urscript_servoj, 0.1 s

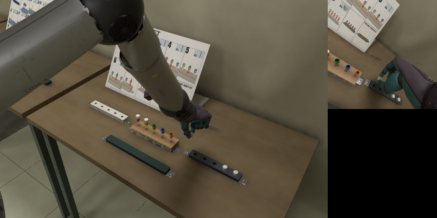R joints 14 67 19 83 2 -7 -30, 682 43 100, 6 2 -100, 96 26 6, 2, tips 15 34 124, 16 59 125, 7 44 67, -9 40 59, -21 39 53. Torso joints 838. Base. Camera 181 -443 725, 50 62 -61, 78 -63 0
servoj([0.2382, 1.1773, 0.3343, 1.4462, 0.0419, -0.1144, -0.5170])
rq_move(249)
set_thumb([0.015, 0.034, 0.124])
set_index([0.016, 0.059, 0.125])
set_middle([0.007, 0.044, 0.067])
set_ring([-0.009, 0.040, 0.059])
set_little([-0.021, 0.039, 0.053])
set_torso([0.838])
set_base([0.000, 0.000, 0.0000])

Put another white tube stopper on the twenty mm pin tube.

servoj([0.0589, 1.1381, 0.2517, 1.5108, 0.1996, -0.1886, -0.5061])
rq_move(255)
set_thumb([0.016, 0.049, 0.119])
set_index([0.018, 0.045, 0.120])
set_middle([0.007, 0.044, 0.064])
set_ring([-0.010, 0.040, 0.058])
set_little([-0.021, 0.040, 0.052])
